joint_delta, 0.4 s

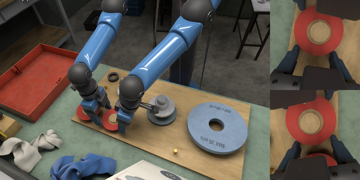R joints -6 32 52 8 -84 -89, 614 -133 891, 0 13 -99, 100 7 1, 72. L joints -21 39 39 13 -73 -68, 607 -32 888, 2 -23 -97, -100 -7 0, 72. Torso joints 802. Base. Camera 912 224 1526, -55 -35 -76, -43 90 -10

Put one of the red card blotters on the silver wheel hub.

R497488555505457507499 L498480569502455511499 B500500500
